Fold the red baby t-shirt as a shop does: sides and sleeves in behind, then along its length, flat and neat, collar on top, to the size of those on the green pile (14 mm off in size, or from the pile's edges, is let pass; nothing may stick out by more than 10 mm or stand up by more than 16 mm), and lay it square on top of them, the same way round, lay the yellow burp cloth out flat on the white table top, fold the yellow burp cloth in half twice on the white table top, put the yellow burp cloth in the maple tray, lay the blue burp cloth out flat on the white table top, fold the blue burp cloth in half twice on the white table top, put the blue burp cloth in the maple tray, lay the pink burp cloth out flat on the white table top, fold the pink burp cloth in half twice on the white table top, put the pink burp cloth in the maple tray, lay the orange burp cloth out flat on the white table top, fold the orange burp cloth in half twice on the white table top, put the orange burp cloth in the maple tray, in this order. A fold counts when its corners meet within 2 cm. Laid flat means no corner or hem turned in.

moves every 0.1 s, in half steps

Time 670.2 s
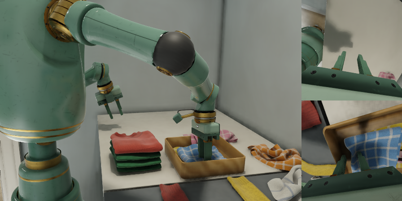C513 R543596448503599485479515597035e512508399 L462589547529594517593468520036e383564559

R502500491496500499500
hold
hold
R500498500
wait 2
R498504499
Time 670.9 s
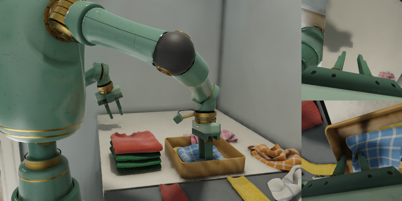C513 R543596447503599484479517596035e512508399 L462589547529594517593468520036e383564559

R498508499498500499500
R500510500
R501510498
R501508498
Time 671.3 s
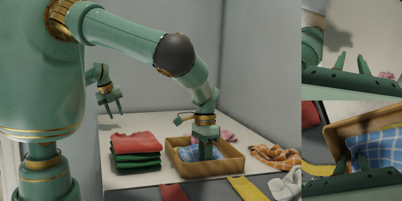C513 R543598447504599483479517596035e512509400 L462589547529594517593468520036e383564559

R500506500
R500504500
hold
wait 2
R500502497499500502500
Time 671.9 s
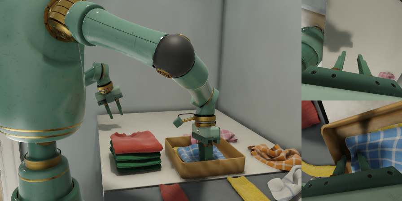C513 R544599447504599483479517596035e512509400 L462589547529594517593468520036e383564559

hold
hold
R500502500498502499496
R499504502
